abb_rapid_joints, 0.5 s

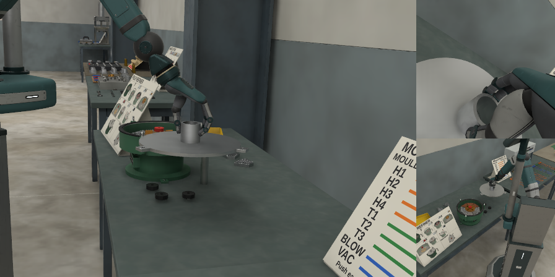R joints -36 33 111 0 0, 513 346 222, -1 0 -100, 81 58 -1, 42, tips 16 18 125, 25 76 126, 5 75 125. Torso joints 705. Base. Camera 1327 -569 482, -62 75 -23, 76 64 4
MoveAbsJ [-35.8,32.8,110.5,0.2,0.4], vmax, fine, tool0;
g_MoveTo 42.3;
Set_thumb [15.6,18.2,124.7];
Set_index [24.7,76.0,125.7];
Set_middle [5.3,75.0,125.5];
Set_torso [705.0];
Set_base [0.0,0.0,0.0];

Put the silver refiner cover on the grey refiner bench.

MoveAbsJ [-24.2,37.4,108.6,-2.9,-0.1], vmax, fine, tool0;
g_MoveTo 27.9;
Set_thumb [19.7,63.3,106.5];
Set_index [20.7,51.0,117.7];
Set_middle [5.6,50.9,116.1];
Set_base [-0.1,0.0,0.0];
